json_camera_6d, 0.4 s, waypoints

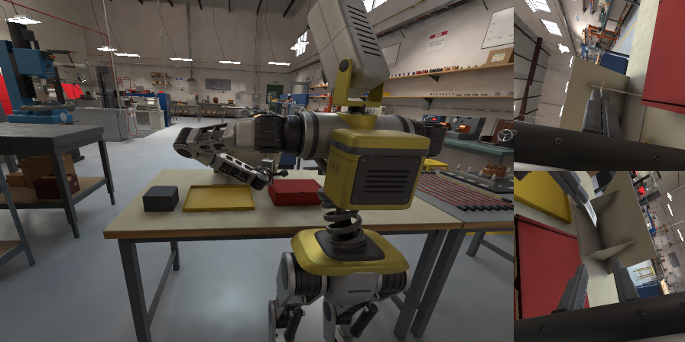R 230 -34 999, -71 4 71, 2 -100 8, 33. L 77 -22 1012, 33 -28 90, -4 95 31, 0. Base. Camera 485, 5 -95 -32
{"right": {"position": [0.230, -0.034, 0.999], "rotation": [-0.706, -0.068, -0.705, 0.019, -0.997, 0.077], "gripper": 0.033}, "left": {"position": [0.077, -0.022, 1.012], "rotation": [0.944, 0.140, -0.300, -0.042, 0.949, 0.313], "gripper": 0.000}, "base": [0.000, 0.000, 0.000]}

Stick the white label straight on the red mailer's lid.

{"right": {"position": [0.197, -0.045, 0.995], "rotation": [-0.498, 0.254, -0.829, -0.181, -0.966, -0.187], "gripper": 0.033}, "left": {"position": [0.118, -0.016, 1.010], "rotation": [0.868, 0.200, -0.454, -0.048, 0.945, 0.324], "gripper": 0.000}, "base": [0.000, 0.000, 0.000]}
